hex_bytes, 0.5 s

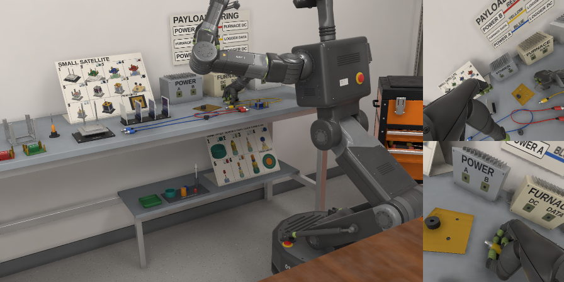R 57 544 2085, -25 96 -13, -47 0 88, 3, tips 18 33 106, 19 58 108, 6 44 65, -9 40 58, -21 40 53. L -17 229 1892, 0 100 0, 59 0 -80, 96, tips 15 12 123, 21 -106 124, 4 -106 125, -13 -107 122, -28 -104 102. Base. Camera 1341, -1 33 94, 100 4 0

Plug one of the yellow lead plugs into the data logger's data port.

76F81B58F7967F3992FFE80080080080080080080080D7F97F58147EE800800800800800800800800800000800800800800800800800800800800800800800800800800800800
